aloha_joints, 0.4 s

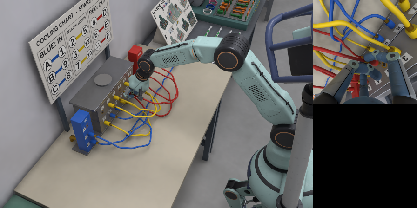R joints 1 29 82 1 38 -2, 638 -8 973, 36 0 -93, 93 1 36, 16, tips 0 28 102, 10 0 131, -10 1 131. Torso joints 240. Base. Camera 89 896 2014, 30 -63 -72, -91 -42 -1
[0.017, 0.513, 1.429, 0.021, 0.668, -0.038, 0.11, 0.000, 0.028, 0.102, 0.010, 0.000, 0.131, -0.010, 0.001, 0.131, 0.240, 0.000, 0.000, 0.000]

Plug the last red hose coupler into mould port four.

[0.010, 0.537, 1.369, 0.015, 0.705, -0.028, 0.01, 0.000, 0.028, 0.102, -0.003, 0.000, 0.123, 0.004, 0.000, 0.123, 0.240, 0.000, 0.000, 0.000]
